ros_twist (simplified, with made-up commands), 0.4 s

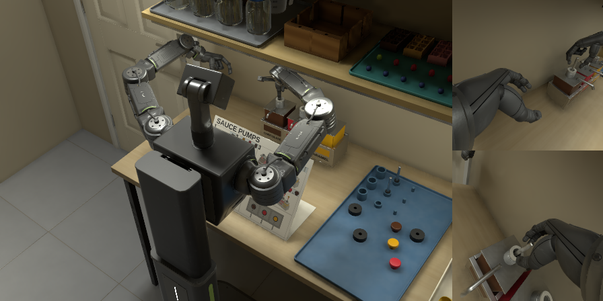R 622 107 223, 5 7 -100, 90 42 8, 31, tips 13 17 105, 20 62 105, 5 61 105, -8 34 55, -18 33 50. L 580 359 243, -16 -62 -76, -97 26 0, 49, tips 13 -8 104, 20 -70 106, 5 -70 106, -8 -34 55, -18 -33 50. Base. Camera -767 -805 1391, 56 50 -66, 62 -78 -6

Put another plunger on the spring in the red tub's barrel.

right_twist: {linear: {x: 0.011, y: -0.110, z: 0.067}, angular: {x: 0.00, y: 0.01, z: -0.01}}
right_gripper: {position: 0.031}
right_thumb: {thumb_x: 0.000, thumb_y: 0.000, thumb_z: 0.000}
right_index: {index_x: 0.000, index_y: 0.000, index_z: 0.000}
right_middle: {middle_x: 0.000, middle_y: 0.000, middle_z: 0.000}
right_ring: {ring_x: 0.000, ring_y: 0.000, ring_z: 0.000}
right_little: {little_x: 0.000, little_y: 0.000, little_z: 0.000}
left_twist: {linear: {x: 0.000, y: 0.000, z: 0.000}, angular: {x: 0.00, y: 0.00, z: 0.00}}
left_gripper: {position: 0.049}
left_thumb: {thumb_x: 0.000, thumb_y: 0.000, thumb_z: 0.000}
left_index: {index_x: 0.000, index_y: 0.000, index_z: 0.000}
left_middle: {middle_x: 0.000, middle_y: 0.000, middle_z: 0.000}
left_ring: {ring_x: 0.000, ring_y: 0.000, ring_z: 0.000}
left_little: {little_x: 0.000, little_y: 0.000, little_z: 0.000}
cmd_vel: {linear: {x: 0.000, y: 0.000}, angular: {z: 0.000}}
